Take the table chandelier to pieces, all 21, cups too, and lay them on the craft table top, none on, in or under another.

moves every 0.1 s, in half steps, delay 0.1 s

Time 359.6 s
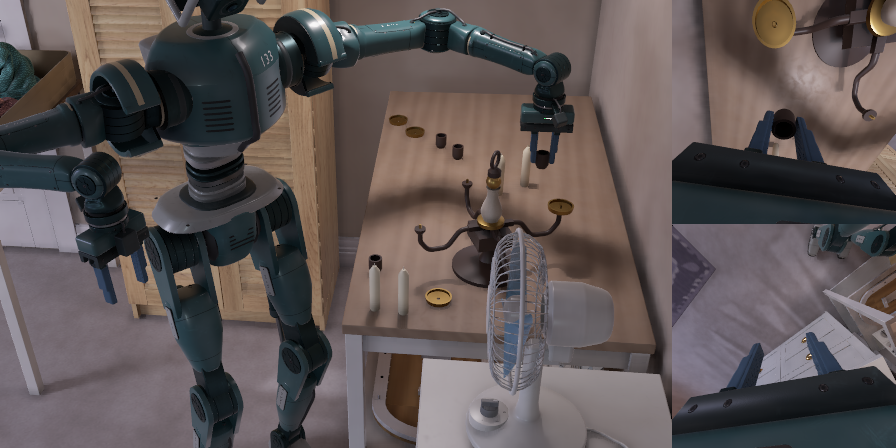C533 R404718539506600493557502582060e330668568 L608734673500600500402500520029e551675721

L488500561501536502500
L488502561501536502500
L488502561500536500500
L486502564500536500500
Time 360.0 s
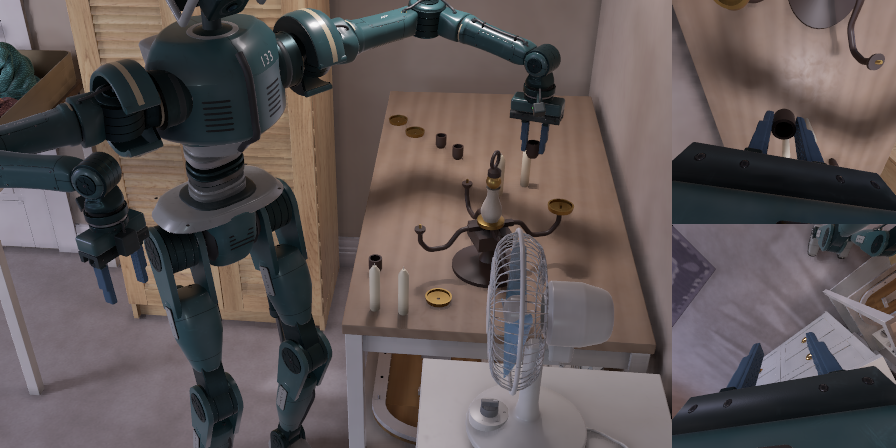C533 R404718539506600493557502582060e330668568 L605735688499600500412499548029e544667732

L485500566500538500500
L484502564500536500500
L486502564500536500500e471480529
L486504564500536500500e472484526
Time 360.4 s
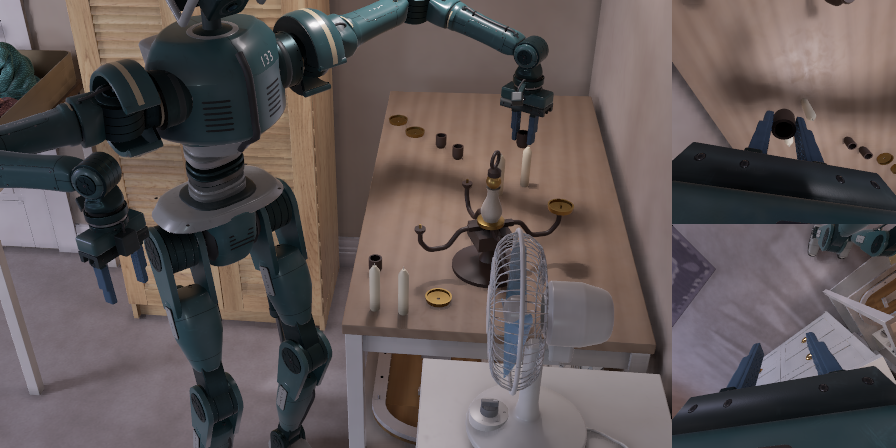C533 R404718539506600493557502582060e330668568 L601735702499600500429500570029e538662739

L487504559500534500500
L490502538501522502500
L495500514
hold
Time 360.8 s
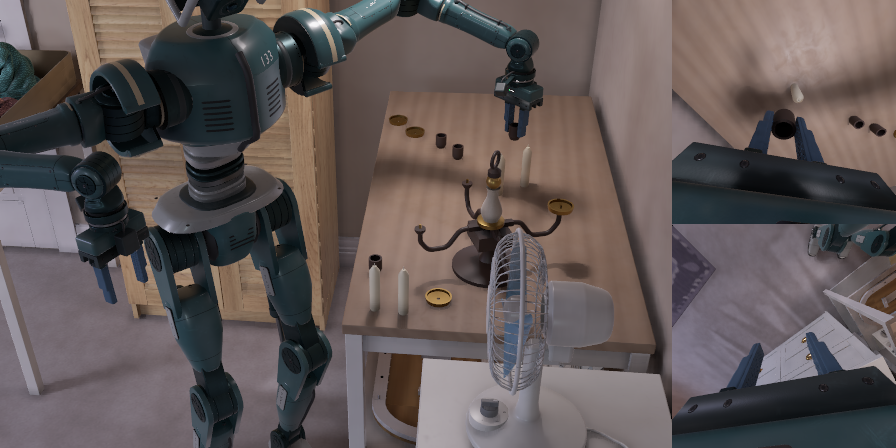C533 R404718539506600493557502582060e330668568 L599736710499600500441499581029e534659742

hold
L492502525499516498500
L485504552499530498500
L483504565500536500500
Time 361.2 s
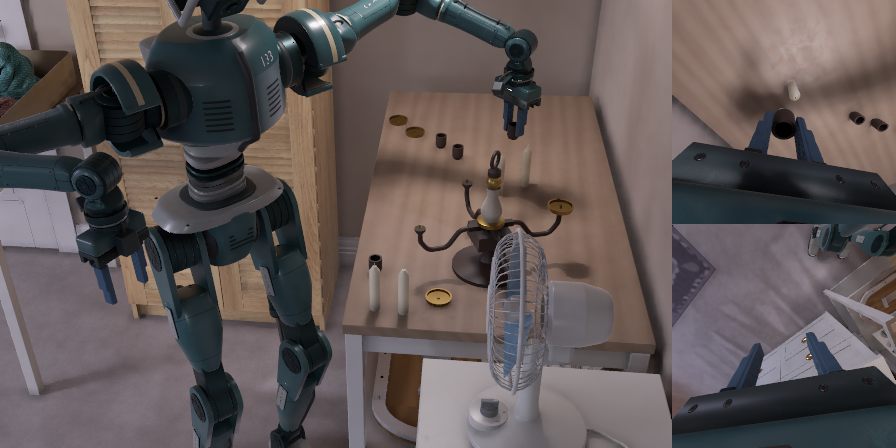C533 R404718539506600493557502582060e330668568 L598736715499600500450499587029e531658744

L484506564500536500500
L487506566500536500500
L489506565500536500500
L486504564500538500500
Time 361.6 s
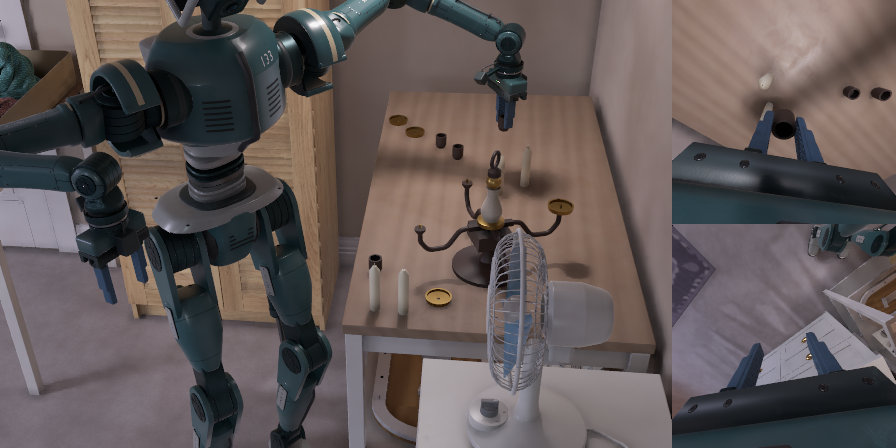C533 R404718539506600493557502582060e330668568 L595738727499600500471500596029e528655746

L486506562502536499500
L485510560502534499500
L486516554500530500500
L489532536500520500500
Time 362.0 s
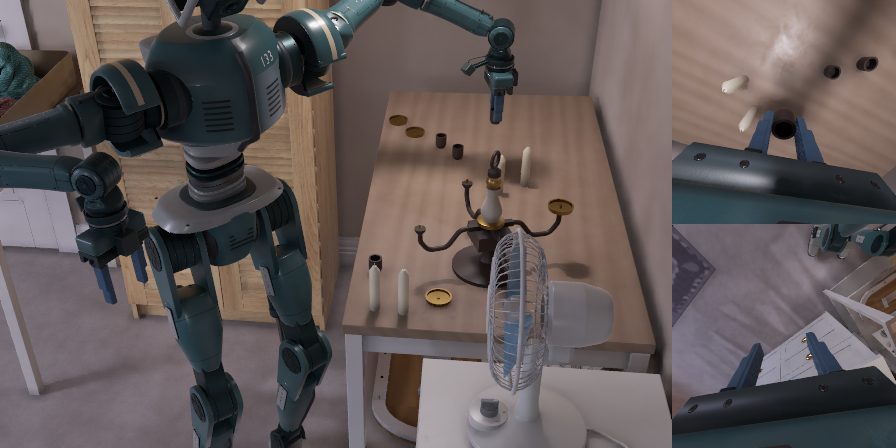C533 R404718539506600493557502582060e330668568 L591740741500600500499500600029e523655749

L492548523501512502500
L496560509500506500500
L499566504
L501564502
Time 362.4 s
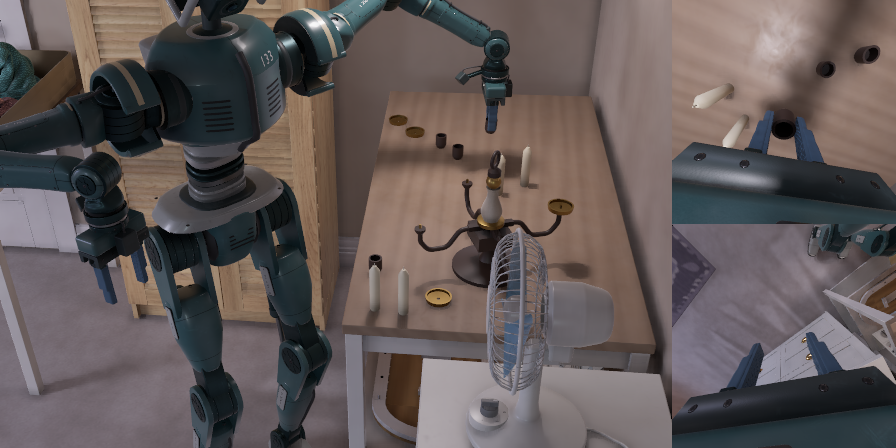C533 R404718539506600493557502582060e330668568 L590752744499600500505500600029e526659748

L500558500
L500554500
L500548500
L500540500
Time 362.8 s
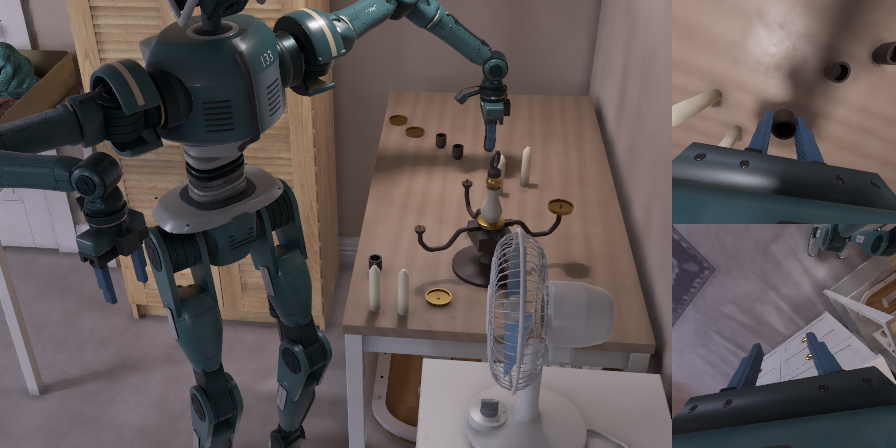C533 R404718539506600493557502582060e330668568 L590763745500600500505500600029e530662746

L500536500
L500530500
L500524500
L500516500
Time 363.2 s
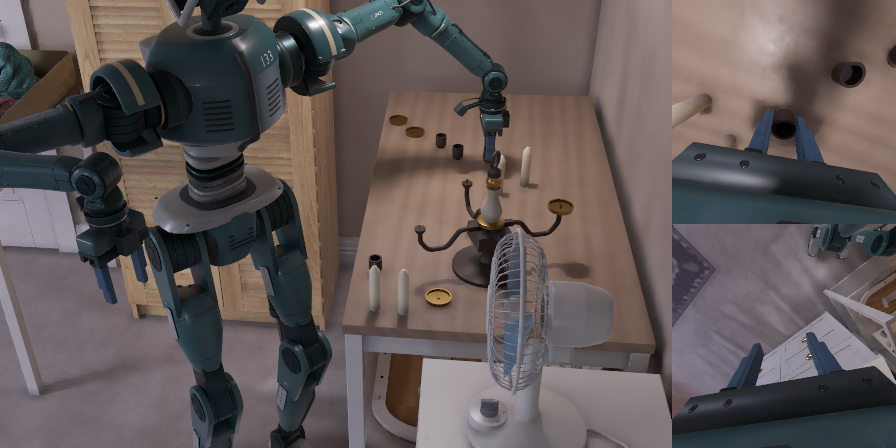C533 R404718539506600493557502582060e330668568 L590771744500600500505500600029e534666742

L500510500
L500506500
hold
hold
